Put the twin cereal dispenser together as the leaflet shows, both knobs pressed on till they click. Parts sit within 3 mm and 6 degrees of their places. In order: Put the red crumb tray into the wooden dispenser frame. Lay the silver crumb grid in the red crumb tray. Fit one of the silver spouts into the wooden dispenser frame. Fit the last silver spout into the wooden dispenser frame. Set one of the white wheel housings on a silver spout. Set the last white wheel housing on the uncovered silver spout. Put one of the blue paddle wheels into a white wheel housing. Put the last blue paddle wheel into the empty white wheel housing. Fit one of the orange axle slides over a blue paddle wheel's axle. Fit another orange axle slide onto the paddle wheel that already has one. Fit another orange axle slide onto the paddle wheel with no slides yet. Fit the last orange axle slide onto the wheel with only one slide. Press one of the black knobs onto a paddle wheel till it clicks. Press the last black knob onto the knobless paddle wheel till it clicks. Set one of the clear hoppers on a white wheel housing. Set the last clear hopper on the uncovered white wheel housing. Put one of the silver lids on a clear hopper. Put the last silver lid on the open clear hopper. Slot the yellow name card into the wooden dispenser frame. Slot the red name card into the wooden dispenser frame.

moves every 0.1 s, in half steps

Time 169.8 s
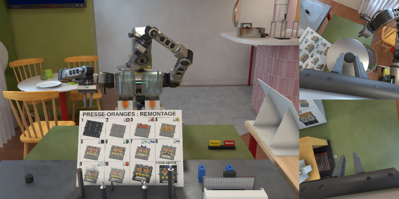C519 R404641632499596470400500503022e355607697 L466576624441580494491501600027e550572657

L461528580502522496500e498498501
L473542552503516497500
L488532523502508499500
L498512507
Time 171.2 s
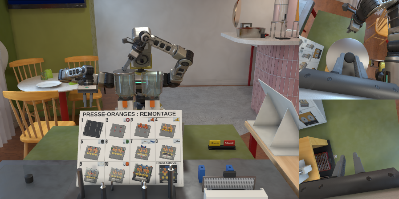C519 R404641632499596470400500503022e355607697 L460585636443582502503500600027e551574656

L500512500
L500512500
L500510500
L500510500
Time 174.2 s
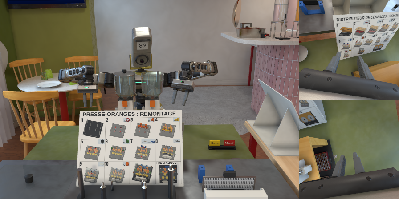C519 R404640632499596470400500503022e355607697 L534623580472579445409498542048e591595668

L582592442496462501500
L588586444496462501497
L594578447494462500500e503520495
L598574451494462500500
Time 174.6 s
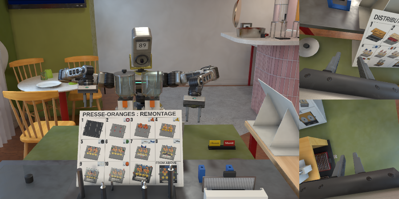C519 R404641632499596470400500503022e355607697 L553642568489577437401498515048e593601667

L599570453494462500500
L602570456494462500500
L602568456495464497500
L604568456495464497500
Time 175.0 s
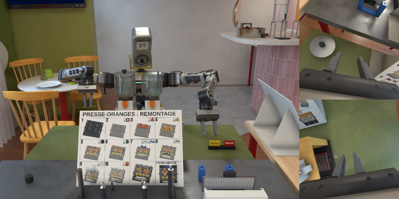C519 R404641633499596470400500503022e355607697 L574657559507574433401499488048e592607664

L607570456493464498500e476528465
L604572456493464498500
L599568459495464497500
L584560466495470497500
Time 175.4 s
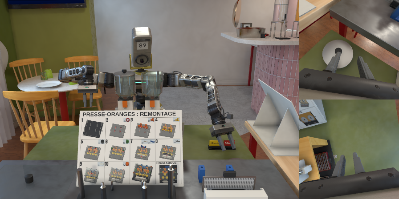C519 R404641632499596470400500503022e355607697 L596673550526571435407499463048e586615655

L563542473496478498500
L534522484499488498500
hold
hold
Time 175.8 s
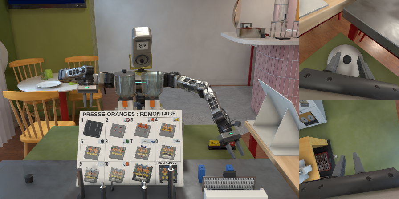C519 R404641632499596470400500503022e355607697 L605679546533570437411500454048e580622651

L499498498
hold
L500502500
L503514500497498500500
L506530500
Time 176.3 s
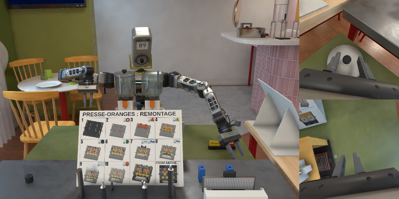C519 R404641633499596470400500503022e355607697 L605680546533570436412499453048e580623650

L504540499500498500500
L502538499
L500524500
hold
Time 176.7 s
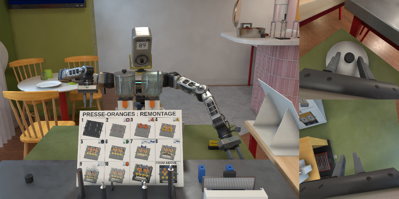C519 R404641632499596470400500503022e355607697 L606687546534570437412500452048e577628649

hold
L500500500500500500470
L500500500
hold
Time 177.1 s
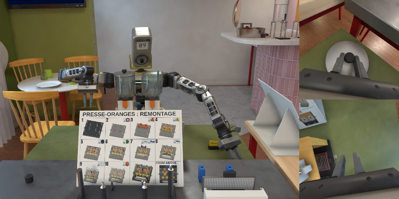C519 R404641632499596470400500503022e355607697 L606687546534569437412500452027e577628649

hold
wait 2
L500482500
L498458501
Re500500500 L490424503499506498500e526446515
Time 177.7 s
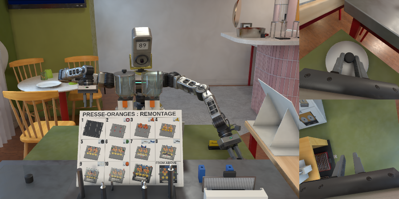C519 R404641632499596471400500503022e355607697 L606683546534570437412500452027e579625650

L475402508500512497500
L456392513500516497500
L436394517500518497500
L422402522500520494500
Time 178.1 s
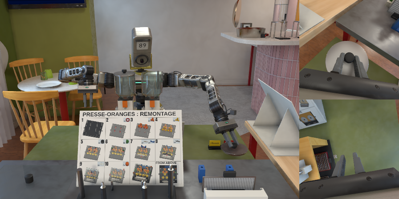C519 R404641632499596471400500503022e355607697 L597662549529569433408501462027e586611656

L410408524502522493500e513446525
L408414528500524494500e511450525
L408414531500526494500
L410414537500530497500
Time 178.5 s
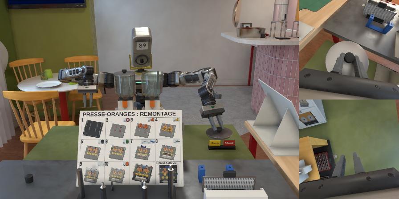C519 R404641632499596471400500503022e355607697 L578643555520568429403506478027e589601662

L409410538500532497500
L411414541500534497500
L408416543500538500500e505470522
L411420546500540500500e505472522
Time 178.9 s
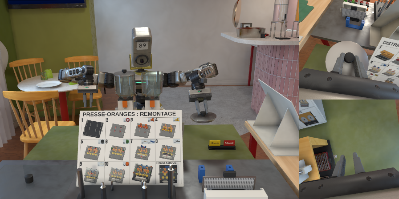C519 R404641632499596470400500503022e355607697 L559625563503568427400507503027e591595667

L412418548500540500500e501476517
L414418550500540500500e498478513
L415416551500540500500e494478508
L414414557500540500500e490476506
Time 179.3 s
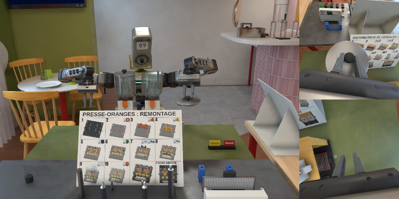C519 R404641632499596471400500503022e355607697 L541608574482568429405508531027e591590670

L414414560501542502500e487474503
L415418570501546502500e487476503
L419422581501548502500
L426428592503550503500
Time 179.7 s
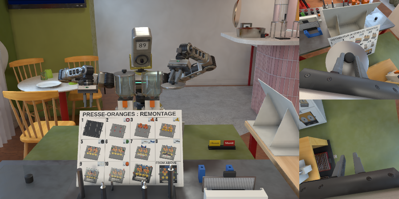C519 R404641632499596471400500503022e355607697 L524591589460568439420507560027e588585672

L432434597504554505500
L436440601505556503500e493490501
L440444606504556502500e489484499
L441446610504556502500e485484497
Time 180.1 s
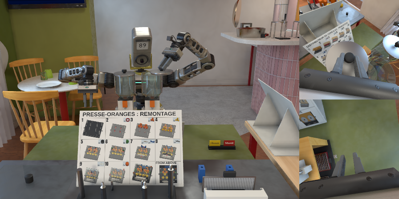C519 R404640632499596470400500503022e355607697 L510578611439569461450504586027e587582672

L445454609504558502500e482488491
L452488598506558500500e490504485
L462526582506556500500e499520480
L476554552504544502500e509532482
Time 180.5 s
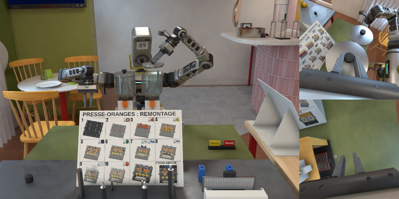C519 R404641633499596470400500503022e355607697 L500575632429570491489501599027e584583669

L489560525501530502500e515536487
L496540508501516502500
L500514503
hold
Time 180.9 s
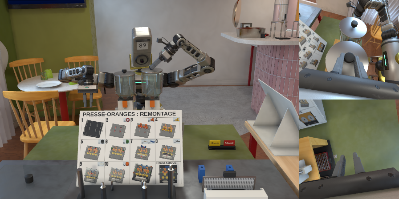C519 R404641632499596470400500503022e355607697 L499583635428569502503500600027e587588667

hold
hold
L502504499502500499500
L502508499
L502510499502500499500
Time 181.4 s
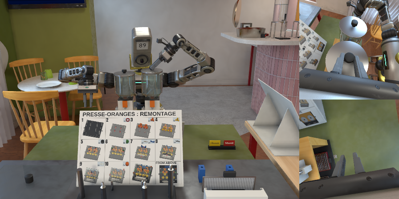C519 R404641632499596470400500503022e355607697 L499584635428570503503499600027e587588667

L500510500
L500508500
L500508500
L500508500
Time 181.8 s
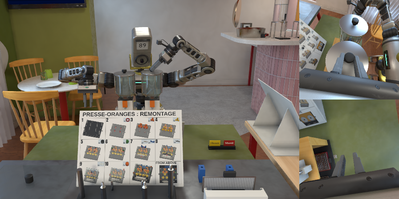C519 R404641632499596470400500503022e355607697 L499586635428570503503499600027e587589667

L500510500
L502510499
L502508499
hold
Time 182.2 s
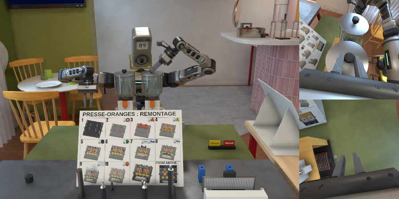C519 R404641633499596470400500503022e355607697 L499588635428569503503499600027e588590667

hold
L499504498502500499515
L499498498
L499476498
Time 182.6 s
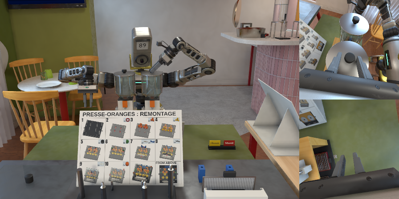C519 R404641632499596470400500503022e355607697 L499587635428570503503499600042e588590667

L506450498500496497500
L539454481501482492500e492470515
L574478458503466485500e509478529
L598516449503460482500e527502532
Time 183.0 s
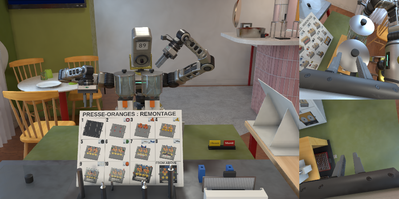C519 R404641633499596470400500503022e355607697 L509580629434575492486498599042e586585670

L604550449504460483505e539522530
L606568449506462485500e541530530
L606570449507464484505
L602572450508464485500
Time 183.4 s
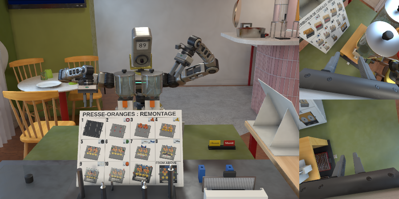C519 R404640633499596470400500503022e355607697 L532594618447582479460497591052e595590676

L598578451508462485507
L592586457508460485500
L583590459510460487506
L577598461511460488500e519528516
